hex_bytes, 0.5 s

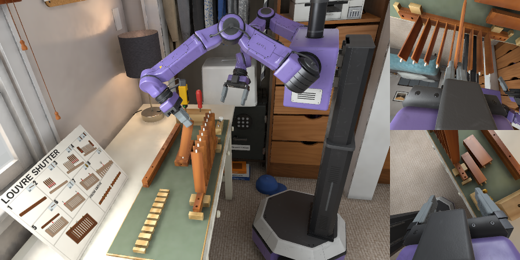R 135 544 1180, -33 77 -55, -85 1 52, 94. L -68 495 909, 58 80 -13, 20 1 98, 7. Base. Camera 746, -4 50 86, 100 9 0

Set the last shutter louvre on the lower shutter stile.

8008008008008008000007CFDAC83B805608807FFF800800800
